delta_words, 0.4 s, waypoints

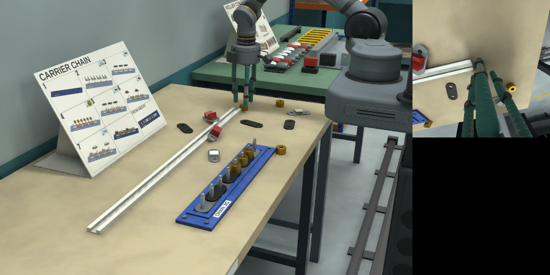R 133 584 1738, -1 100 0, -10 0 99, 46. Base. Camera 1471, 0 39 92, 100 0 0

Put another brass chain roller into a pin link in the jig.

R down 19 near 2 tipaway 0 B500500500
